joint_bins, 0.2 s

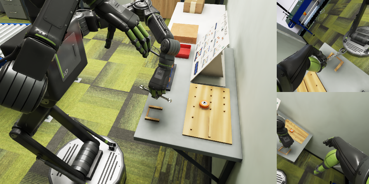R joints 125 36 -68 102 -87 111 -114, 405 -135 1283, 0 0 -100, 100 0 0, 96, tips 15 -12 123, 21 106 124, 4 106 125, -13 107 122, -28 104 102. L joints 98 31 -106 90 122 -62 -60, 458 71 931, 5 14 -99, 32 94 15, 0, tips 15 -40 123, 24 -53 125, 5 -54 125, -10 -42 56, -22 -42 51. Torso joints 400. Base. Camera 590 -652 1599, -22 71 -67, 96 26 -3

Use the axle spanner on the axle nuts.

128 128 128 128 128 128 128 255 128 128 128 128 128 128 128 128 128 128 128 128 128 128 128 144 141 112 153 109 163 204 0 128 128 128 128 128 128 128 128 128 128 128 128 128 128 128 128 128 128 128
